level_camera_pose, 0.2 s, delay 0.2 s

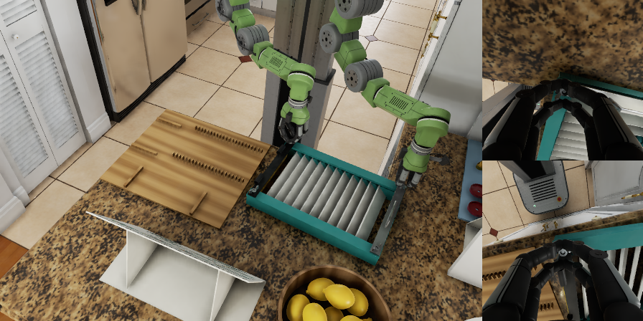R 210 974 1057, 0 100 1, 79 0 -61, 0, tips 18 -4 145, 18 5 146, -18 5 146, -18 -4 146. L 554 974 857, 0 100 0, -30 0 -96, 0, tips 19 3 146, 18 -6 146, -18 -4 146, -18 5 146. Base. Camera 1053, 2 72 69, 100 -3 0
R552743514500600501579500439000t500500500i500500500m500500500r500500500 L639744464500600500470500404000t500500500i500500500m500500500r500500500 B500500500

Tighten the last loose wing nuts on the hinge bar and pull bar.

R553740514500600501598500518000t500531478i500456463m500456462r500543463 L639741465500600500551500414000t500469477i500543464m500542463r500456462
